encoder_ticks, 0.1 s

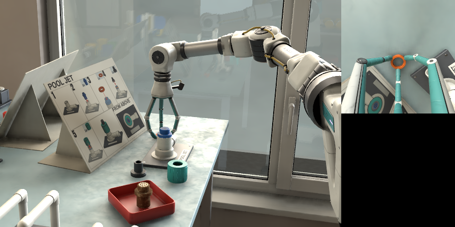R joints -49 107 40 60 -73 78 61, 538 -652 12, 0 0 -100, -18 98 0, 41, tips 0 -26 199, 23 14 199, -23 14 199. Torso joints 220. Base. Camera 334 989 638, 10 -94 -31, -99 -11 2
1496,3260,2504,2731,1217,2933,2739,41,0,-26,199,23,14,199,-23,14,199,220,0,0,2048

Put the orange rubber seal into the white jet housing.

1497,3260,2504,2731,1217,2934,2740,26,0,-16,197,9,6,195,-10,6,196,220,0,0,2048
